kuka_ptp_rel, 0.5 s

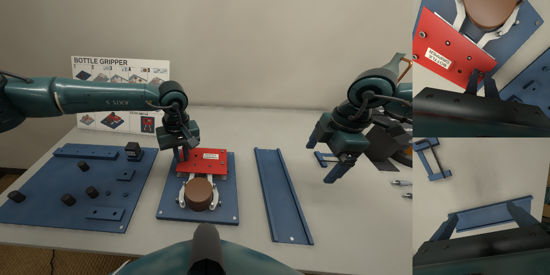R joints 95 69 -91 115 -87 93 -39, 400 -310 937, 0 0 -100, -100 9 0, 110. L joints 98 27 -103 99 -85 79 91, 448 77 892, 0 0 -100, -33 94 0, 15. Torso joints 345. Base. Head 0 42. Camera 113 0 1280, 74 0 -67, 0 -100 0

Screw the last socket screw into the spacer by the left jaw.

R: PTP_REL {A1 0.03, A2 -0.02, A3 0.02, A4 -0.02, A5 0.03, A6 0.05, A7 0.00}
L: PTP_REL {A1 1.83, A2 -0.42, A3 -2.25, A4 0.17, A5 1.23, A6 -1.66, A7 63.06}
